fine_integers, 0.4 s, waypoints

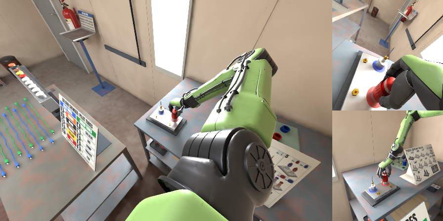R 374 -507 940, 1 0 -100, 97 -25 1, 36, tips 14 19 124, 23 70 125, 6 71 125, -10 42 57. Base. Head -52 50. Camera 96 -60 1585, 40 -51 -77, -79 -61 0
37424,-50739,93970,24785,19241,103,3641,1392,1932,12421,2342,7024,12497,567,7122,12464,-987,4195,5652,0,0,0,-9089,8729

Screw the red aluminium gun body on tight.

37185,-50853,93888,27020,16085,-10,2150,1686,3871,12027,2252,6326,12379,556,6334,12263,-984,4153,5675,-8,2,4,-9086,8731
